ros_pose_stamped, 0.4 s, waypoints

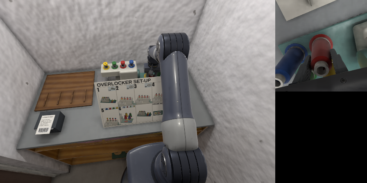R 641 -34 99, 0 0 -100, 7 100 0, 41. Base. Head -7 54. Camera 15 144 818, 58 -7 -81, -13 -99 0
pose: {position: {x: 0.6411, y: -0.0344, z: 0.0992}, orientation: {x: 0.033, y: 0.999, z: 0.000, w: 0.002}}
gripper: {position: 0.0413}
base: {forward: 0.0000, left: 0.0000, turn_left: 0.000}
head: {pan: -0.127, tilt: 0.942}

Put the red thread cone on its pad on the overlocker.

pose: {position: {x: 0.6410, y: -0.0340, z: 0.0971}, orientation: {x: 0.033, y: 0.999, z: 0.002, w: 0.001}}
gripper: {position: 0.0583}
base: {forward: -0.0001, left: 0.0006, turn_left: 0.000}
head: {pan: -0.126, tilt: 0.941}
